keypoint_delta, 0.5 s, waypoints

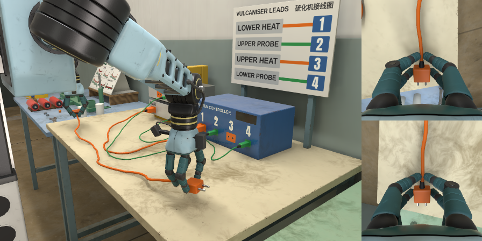R 4 323 622, 0 100 0, 54 0 84, 3, tips 19 -8 132, 19 11 132, -19 23 131, -19 -22 131. L -464 309 1247, 0 100 0, -94 0 -34, 2, tips 19 9 132, 19 -9 132, -19 -23 131, -19 23 131. Base. Camera 375, 0 27 96, 100 1 0

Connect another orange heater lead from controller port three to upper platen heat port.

R514489621514499500488499498t500526484i500464476m500466483r500533484 L605458500503501513495501487t500473484i500535476m500536482r500465483 B500500500
